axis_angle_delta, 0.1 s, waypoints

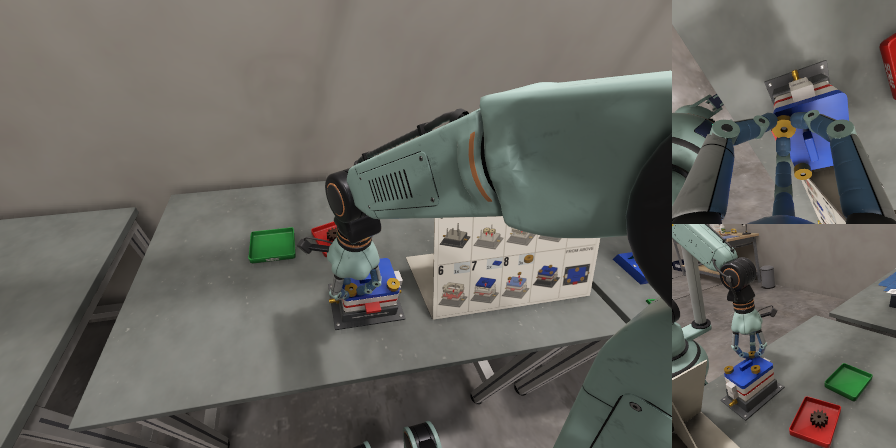R 348 76 126, 0 0 -100, 57 -82 0, 20, tips 0 -17 146, 16 8 145, -17 9 145. Base. Camera 56 189 619, 69 -19 -70, -27 -96 0

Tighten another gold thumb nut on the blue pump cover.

position: 0.0 -0.2 0.0; rotation: 0.00 0.01 -1.00 15.0; gripper: 0.6; thumb: 0.0 1.7 -0.9; index: -2.2 -0.7 -1.2; middle: 1.9 -1.3 -1.2
base: -0.1 0.0 0.0
